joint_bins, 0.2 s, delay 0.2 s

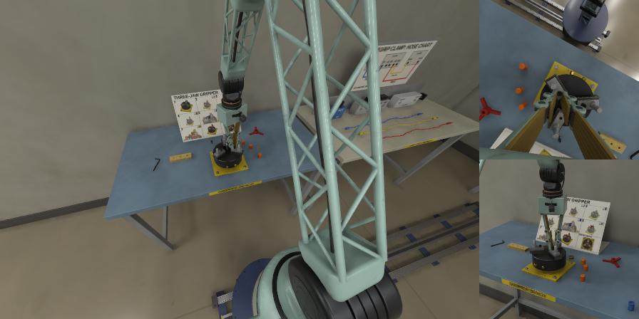R joints -5 33 117 0 30 -16, 697 55 143, 0 0 -100, -35 94 0, 17. Torso joints 167. Camera 56 190 745, 65 -17 -74, -26 -97 0

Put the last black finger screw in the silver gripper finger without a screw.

128 128 128 128 128 128 39 128
